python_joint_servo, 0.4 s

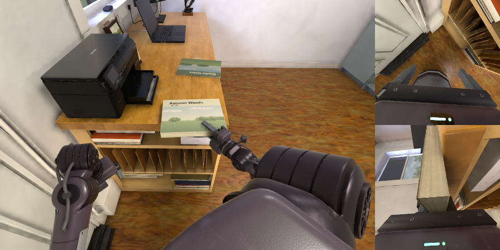R joints -31 -1 43 110 -31 14 -75, 419 -458 799, 99 -11 0, 0 0 -100, 30. L joints 20 -5 -38 98 6 -109 33, 479 -26 788, 17 1 -98, 1 -100 -1, 110. Torso joints 621. Head -44 46. Camera 111 -58 1333, 50 -48 -72, -69 -72 0
right.servo_j([-0.544, -0.015, 0.749, 1.923, -0.549, 0.249, -1.314])
right.gripper.move(0.030)
left.servo_j([0.353, -0.091, -0.662, 1.713, 0.098, -1.911, 0.579])
left.gripper.move(0.110)
torso.move(0.621)
head.move(-0.767, 0.805)

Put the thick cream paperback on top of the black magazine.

right.servo_j([-0.579, -0.055, 0.785, 2.052, -0.575, 0.188, -1.266])
right.gripper.move(0.000)
left.servo_j([0.349, -0.088, -0.662, 1.721, 0.098, -1.912, 0.578])
